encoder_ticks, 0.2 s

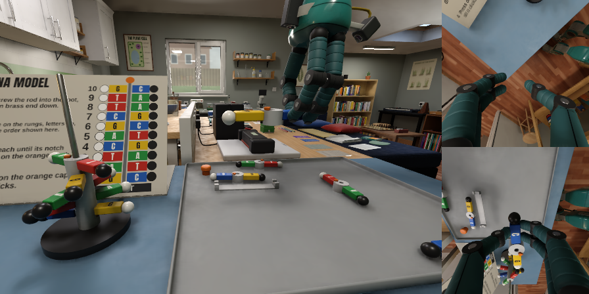R joints 127 91 -101 122 -68 74 68, 405 -252 196, 4 13 -99, -97 26 -1, 11, tips 0 -14 145, 12 13 147, -12 14 146. L joints 109 85 -67 97 -72 106 -115, 464 333 292, 0 1 -100, -91 -42 0, 30, tips 0 24 145, 12 -23 147, -12 -23 147. Torso joints 447. Base. Head -24 15. Camera 191 -38 217, 88 -39 -26, -40 -91 0
3487,3081,903,3442,1274,2890,2816,11,0,-14,145,12,13,147,-12,14,146,3290,3015,1287,3148,1233,3253,737,30,0,24,145,12,-23,147,-12,-23,147,447,0,0,2048,1777,2219

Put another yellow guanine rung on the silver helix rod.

3528,2972,929,3391,1316,2899,2884,0,0,10,132,12,-7,138,-12,-6,138,3291,3016,1288,3148,1234,3254,737,30,0,24,145,12,-23,147,-12,-23,147,447,0,0,2048,1777,2219
